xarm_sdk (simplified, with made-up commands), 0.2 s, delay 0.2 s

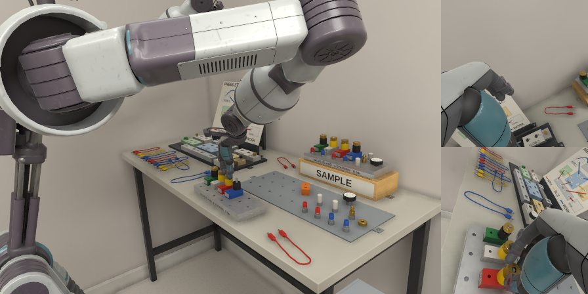R 554 -10 950, 2 3 -100, 49 87 4, 16, tips 21 38 153, 34 74 154, 8 75 154. L 752 159 1326, 0 0 -100, -100 0 0, 119, tips 22 14 152, 30 -130 154, 6 -130 154. Camera -125 -869 1372, 58 76 -29, 78 -62 -7
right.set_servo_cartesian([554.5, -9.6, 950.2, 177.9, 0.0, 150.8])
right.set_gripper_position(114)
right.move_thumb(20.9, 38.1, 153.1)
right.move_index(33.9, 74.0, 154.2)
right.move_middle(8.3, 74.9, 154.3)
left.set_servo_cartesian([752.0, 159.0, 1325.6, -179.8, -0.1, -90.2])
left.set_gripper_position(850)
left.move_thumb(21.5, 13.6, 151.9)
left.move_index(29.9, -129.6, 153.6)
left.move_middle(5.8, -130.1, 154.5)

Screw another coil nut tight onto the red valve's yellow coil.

right.set_servo_cartesian([554.1, -9.2, 948.7, 177.9, 0.1, 147.8])
right.set_gripper_position(10)
right.move_thumb(20.6, 45.5, 151.3)
right.move_index(33.2, 70.5, 153.2)
right.move_middle(9.1, 71.9, 152.8)
left.set_servo_cartesian([752.1, 159.1, 1325.4, -179.8, -0.1, -90.2])
